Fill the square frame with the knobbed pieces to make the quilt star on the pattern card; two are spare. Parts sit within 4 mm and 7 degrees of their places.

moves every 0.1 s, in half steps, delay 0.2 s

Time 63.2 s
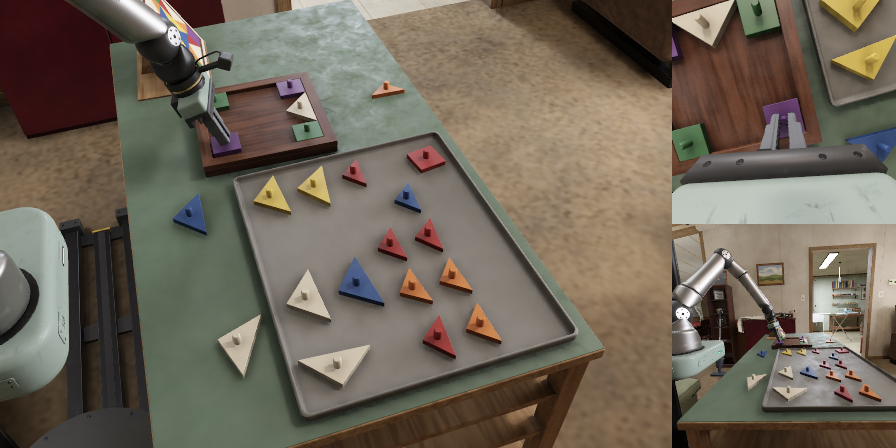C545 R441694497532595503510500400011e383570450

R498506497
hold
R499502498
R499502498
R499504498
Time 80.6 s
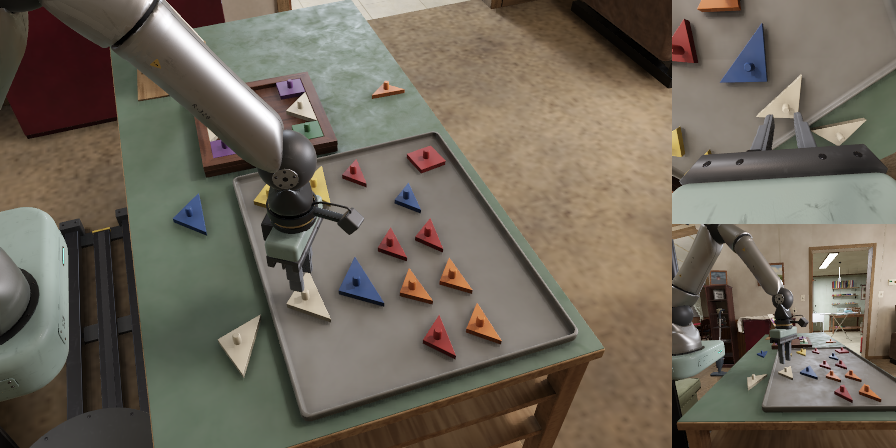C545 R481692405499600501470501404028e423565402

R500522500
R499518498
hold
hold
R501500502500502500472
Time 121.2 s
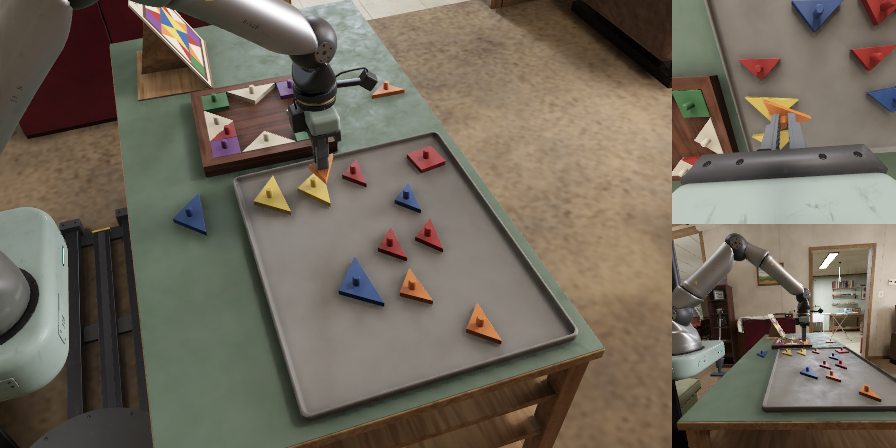C545 R487684466499600500527501404011e426574423

R432498570500522500500
R435502568500522500500
R438502566500522500500
R440502562500520500500
R445500554500516500500
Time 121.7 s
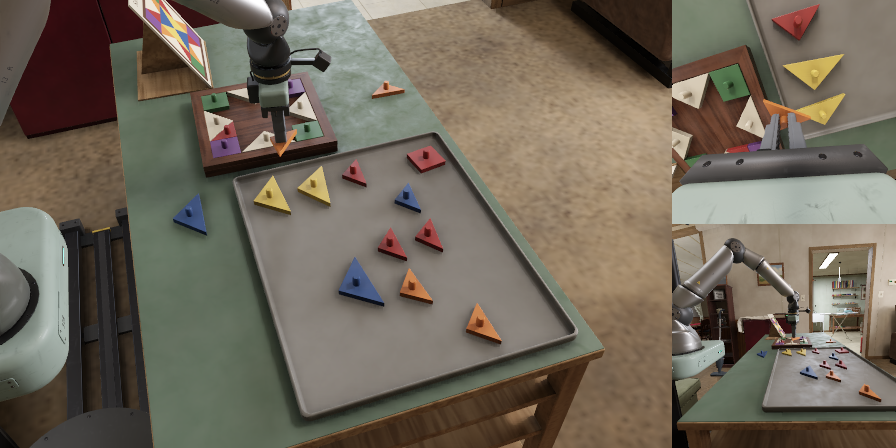C545 R468683485499600500506500400011e415572433

R450502548501512502500
R456506542501508502500
R461512538500504500500
R470518530
R478526522
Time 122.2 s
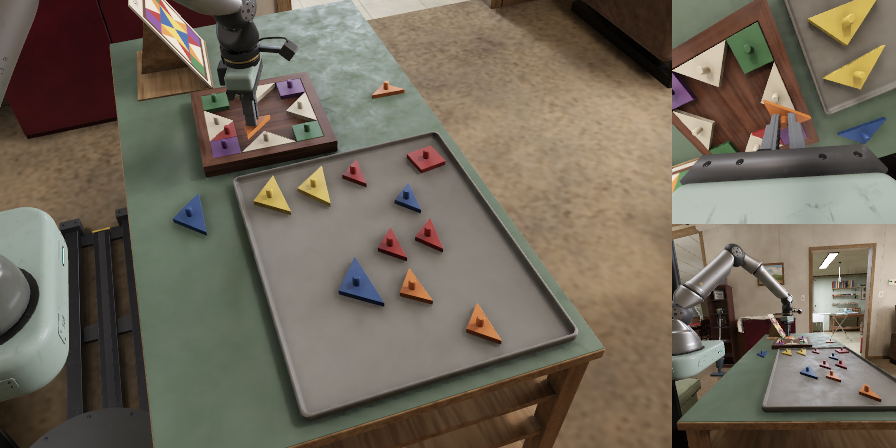C545 R454684499499600500493500400011e408573441

R489528512
R495528503
R498524501
R500518500
R500510500500502500500
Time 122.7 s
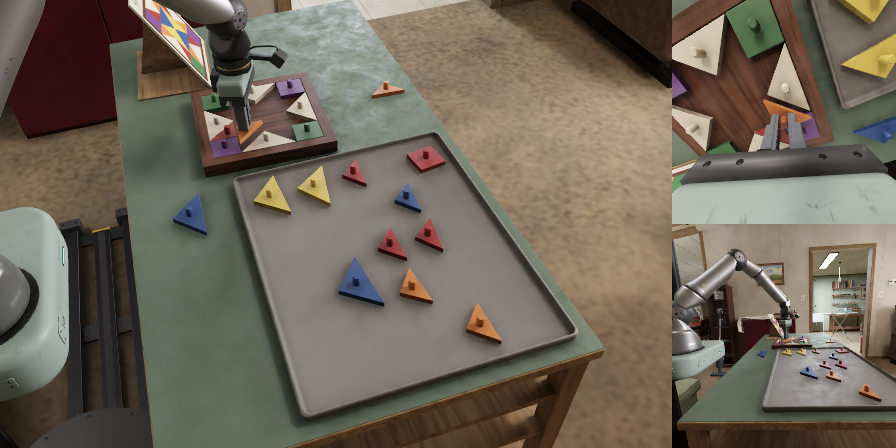C545 R450691503499600500493500400011e407577446

hold
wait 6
R502502499
R502504499500498500500
R502504499
R501504502
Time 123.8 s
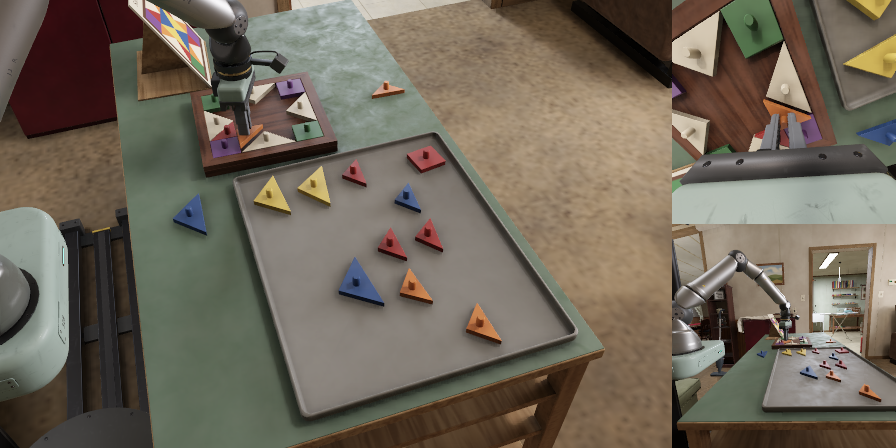C545 R450693503499600500493500400011e408578447

R501506502
R502506499
R501506497
R499506496
R499506496
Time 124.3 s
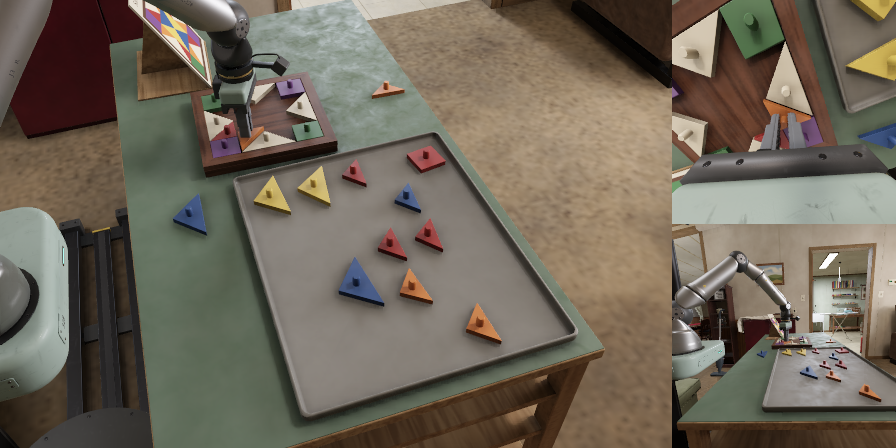C545 R451695503499600500493500400011e408579447

R501504497
R499504498
R499504498
R500504500
hold
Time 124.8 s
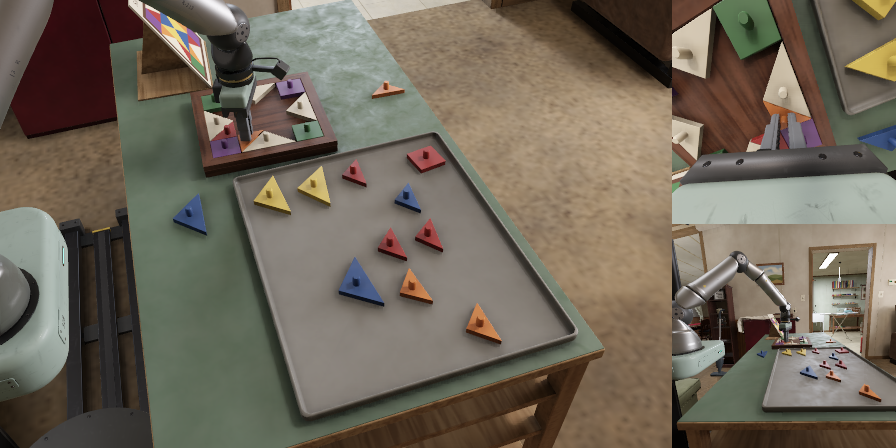C545 R451696502499600500493500400011e409579447

hold
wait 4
R500500500500500500517
hold
hold
hold
